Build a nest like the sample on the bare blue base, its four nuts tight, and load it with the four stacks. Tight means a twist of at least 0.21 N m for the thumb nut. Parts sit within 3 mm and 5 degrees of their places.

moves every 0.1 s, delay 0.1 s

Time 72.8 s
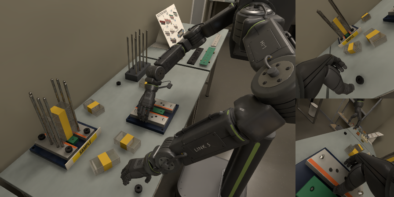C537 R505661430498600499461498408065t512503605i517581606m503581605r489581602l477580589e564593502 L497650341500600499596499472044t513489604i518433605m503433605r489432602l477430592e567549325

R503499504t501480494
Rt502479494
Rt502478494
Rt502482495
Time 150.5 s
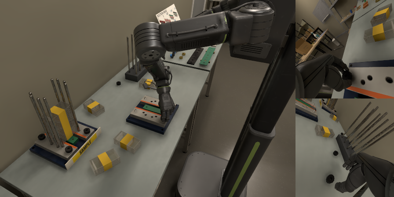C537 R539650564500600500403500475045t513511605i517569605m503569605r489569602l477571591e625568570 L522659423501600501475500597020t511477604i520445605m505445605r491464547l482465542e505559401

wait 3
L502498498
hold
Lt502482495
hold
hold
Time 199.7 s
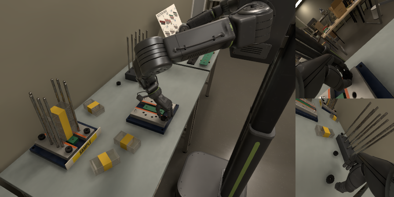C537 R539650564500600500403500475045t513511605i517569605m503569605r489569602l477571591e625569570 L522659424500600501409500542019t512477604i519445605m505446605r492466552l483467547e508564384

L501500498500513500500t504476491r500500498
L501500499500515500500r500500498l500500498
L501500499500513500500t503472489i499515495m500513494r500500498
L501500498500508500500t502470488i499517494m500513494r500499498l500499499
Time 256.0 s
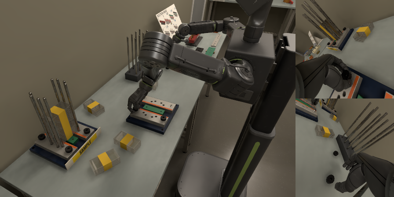C537 R539650564500600500403500475045t513511605i517569605m503569605r489569602l477571591e635600572 L489659439501600499583499556022t513478604i519444605m505444605r492466549l482467545e510564397

L501500499501546500500t500488497e503509455
L501500499500548500500t500486496i500506498m500507497r499499499l500499499e505519444
L502500499500549500500t500485496i500507498m500508497e508530436
L502500499501548500500t501484496i499508498e513538433
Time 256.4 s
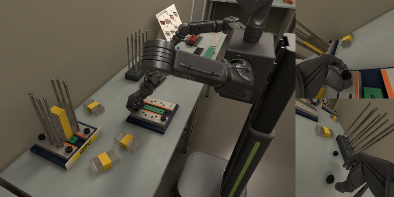C537 R539650564500600500403500475045t513511605i517569605m503569605r489569602l477571591e635599572 L489659439501600499600499509021t513478604i520444605m505444605r492465547l482466543e511566383

L501499499501548500500i499507498r500499500e517540437
L501499499501548500500m499509497e520538446
L501499499501549500500e520533456
L501500499501549500500e517526468
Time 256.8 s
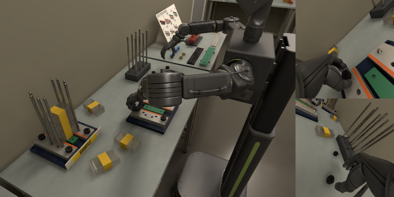C537 R539650563500600500403500475045t513511605i517569605m503569605r489569602l477571591e635599572 L489659438501600498588498453021t513477604i520444605m505444605r491464547l482465543e517579362

L501500499501549500500e512520479
L501500499501548500500e507518488
L501499499501548500500e501515497
L501499500502548500500
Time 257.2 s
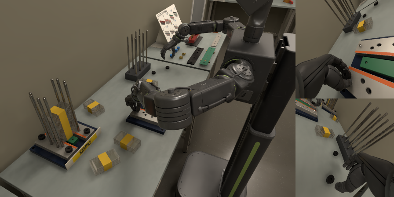C537 R539650564500600500403500475045t513511605i517569605m503569605r489569602l477571591e635600572 L489659438500600497548498412020t513477604i520444605m504444605r491464547l482465543e521587353

L501499500502548499500
L501499500501549499500i498509498
L501499500501549498500
L501499500501549498500
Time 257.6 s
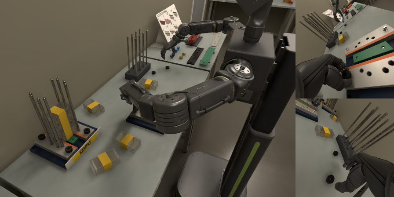C537 R539650564500600500403500475045t513511605i517569605m503569605r489569602l477571591e635599572 L489659438498600498493498400020t514476604i520443605m504444605r491464547l482465543e520591355

L501499500501549498500e480506533
L501499500500549499500t499487496i499510497e480501537
L502499500500549499500e480498541
L502499500500547500500e482496541
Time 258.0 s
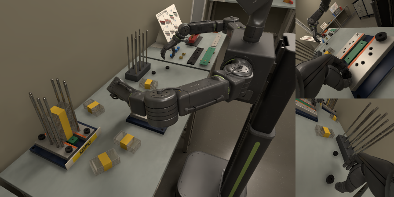C537 R539650564500600500403500475045t513511605i517569605m503569605r489569602l477571591e635599572 L488659438499600500439499421020t514476604i520443605m504444605r491464547l482465543e513593364

L502499500500541500500e486493536
Re498503500 L502499500500532500500t500491498i499506499m501506498e489492531
L501499500499519500500t500489497m501506498e493493522
Lt500490497m501505498
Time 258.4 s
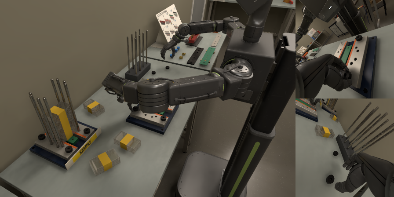C537 R539650564500600500403500475045t513511605i517569605m503569605r489569602l477571591e635599572 L489659439499600501408499460020t513477604i520444605m504444605r491464547l482465543e508591376

L501499499
hold
hold
hold
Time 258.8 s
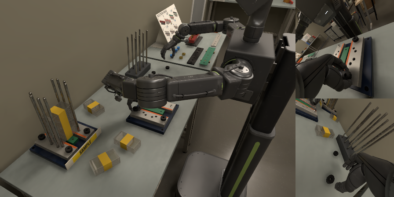C537 R539650564500600500403500475045t513511605i517569605m503569605r489569602l477571591e635600572 L489659439499600500406499467021t513478604i520444605m505444605r491464547l482465543e508590379

hold
L502499499
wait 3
Lt500494499i500502499m500502499
Lt500499500i500499500m500500501
Lt500501500m500499500
Lt500501500i500498500m500498500
Lt500502500i500498500m500498499
Lt500502500i500497500m500497500
Lt500506500i500493500m500493500r500502502l500501503
L501499500t500505500r500502503
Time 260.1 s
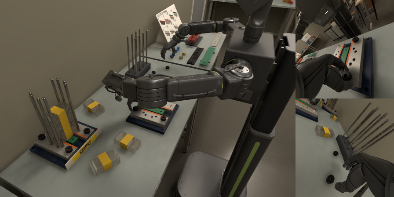C537 R539650564500600500403500475045t513511605i517569605m503569605r489569602l477571591e635600572 L489659439499600500406499467027t512481604i520442605m505442605r491464547l482465543e508590378

Lr500502505l500502505
Lt500501500r500500504l500501503
Lr500500503
Ll501500501
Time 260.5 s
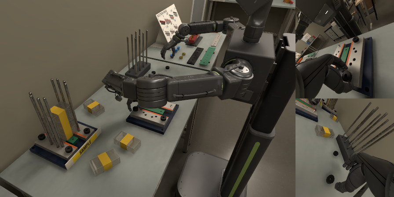C537 R539650564500600500403500475045t513511605i517569605m503569605r489569602l477571591e635600572 L489659439499600500406499467038t512486604i520436605m505436605r492466552l482467547e508590379

L501500499501495500500r500500502l501500501
L501500499501486500500l501500501
L501499499500472500500r500500502l500500502
L500499499500458500500e512497469
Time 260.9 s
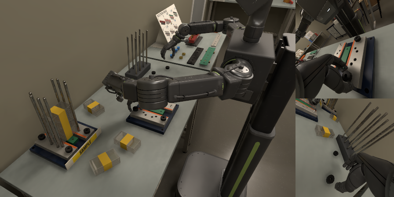C537 R539650564500600500403500475045t513511605i517569605m503569605r489569602l477571591e635600572 L489659439499600500409499459038t512486604i520436605m505435605r492466554l482467549e508590377

L501499499500448500500e516495463
L501499499501443500500e519493461
L501499499501442500500e521495462
L501499499501442500500e522500463
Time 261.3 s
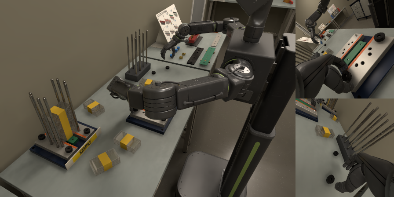C537 R539650563500600500403500475045t513511605i517569605m503569605r489569602l477571591e635600572 L489659439499600499449498414038t512486604i520436605m505435605r492466555l482467550e513589365

L501500499501442500500e521503468
L502499499501443500500e518506474
L502499500501444501500e514513480
L502498501501443501500e509516486
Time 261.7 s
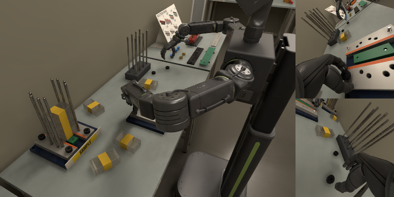C537 R539650563500600500403500475045t513511605i517569605m503569605r489569602l477571591e635600572 L489660438500600497515497401038t512486604i520436605m505435605r492466555l482467550e520589354

L501499501501442501500e501513497
Re499501500 L499498501501441502500e494509507
L499498501501441502500e486506517
L499498500501441502500e480503528
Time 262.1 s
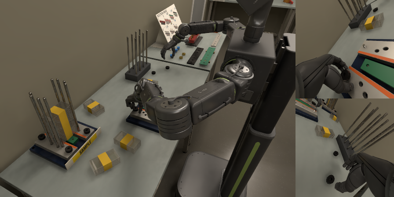C537 R539650563500600500403500475045t513511605i517569605m503569605r489569602l477571591e635600572 L490659438502600498574497433038t512486604i520436605m505435605r492466555l482467550e522593352

L499498500500442502500e475500537
L500499501500444501500e472483550
L501500501499445501500e471454567
L501500500498444501500e476434581
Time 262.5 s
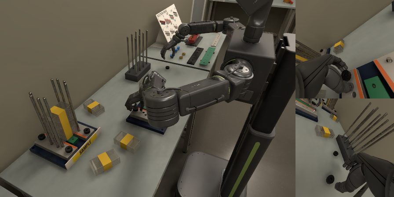C537 R539650563500600500403500475045t513511605i517569605m503569605r489569602l477571591e635600572 L490659439503600501600497494038t512486604i520436605m505435605r492466555l482467550e515593362

L498498497497445501500e486434582
L498496496497452501500e495451568
L499497496498464501500e500470549
L500498497498479501500
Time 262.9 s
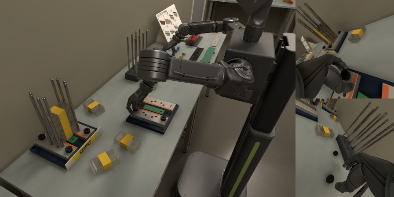C537 R539650564500600500403500475045t513511605i517569605m503569605r489569602l477571591e635600572 L490659440502600501585498552038t512486604i520436605m505435605r492466555l482467550e508573387

hold
L500499498
hold
hold
